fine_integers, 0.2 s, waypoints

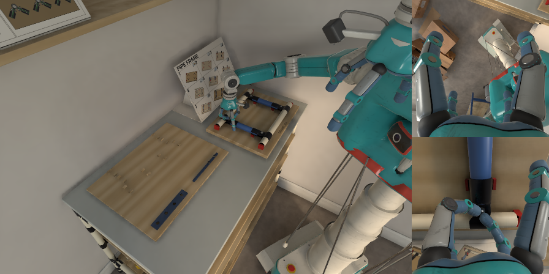R 252 -630 850, -3 6 -100, 96 -29 -5, 3, tips 0 -8 111, 85 0 117, 0 8 110, -85 0 117. L 418 -18 1390, 0 0 -100, 0 -100 0, 126, tips 0 73 123, 73 0 123, 0 -73 123, -73 0 123. Base. Camera 770 129 1616, -33 -64 -70, -89 45 0
25161,-63003,84969,-24657,-18310,-161,296,0,-829,11149,8537,0,11666,0,807,11018,-8538,0,11724,41761,-1794,139016,-31397,5,66,12610,0,7271,12312,7280,0,12308,0,-7279,12309,-7279,0,12308,0,0,0

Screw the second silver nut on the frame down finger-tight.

25169,-62996,85270,-19864,-23457,-375,1116,0,-1344,11157,8794,0,11460,0,1268,11071,-8688,0,11642,41723,-1766,139038,-31400,4,70,12610,0,7273,12311,7281,0,12307,0,-7280,12308,-7280,0,12308,2,-6,-3
